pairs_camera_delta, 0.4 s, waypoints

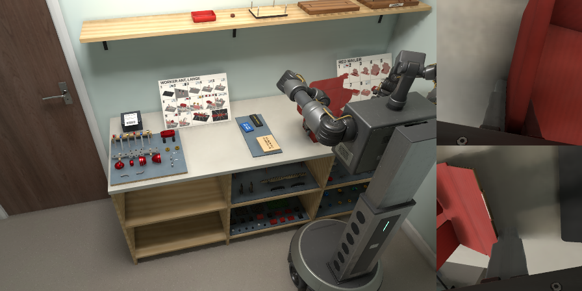R 936 -179 1954, -32 84 44, 91 13 40, 0. L 552 -74 1921, 0 53 85, 97 -21 13, 9. Base. Camera 2037, 0 -75 -66

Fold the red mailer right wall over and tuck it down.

R: position x=-22 y=-11 z=-16 rotation rx=+5.6 ry=+0.6 rz=+2.4 | L: position x=+1 y=+1 z=+2 rotation rx=-0.1 ry=-2.2 rz=+2.6 grip=-9 | base forward=+0 left=+0 turn_left=+0.0
